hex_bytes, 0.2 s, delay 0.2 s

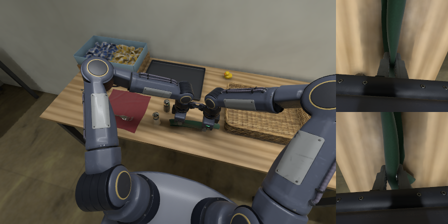R 185 666 371, 0 100 0, 26 0 97, 19. L 64 665 404, 0 100 1, -25 0 -97, 10. Base. Head 15 55. Camera 712, 0 82 57, 100 0 0

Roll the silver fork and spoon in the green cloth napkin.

804781843800800800DD47F788284A800800800EEE800800800800800
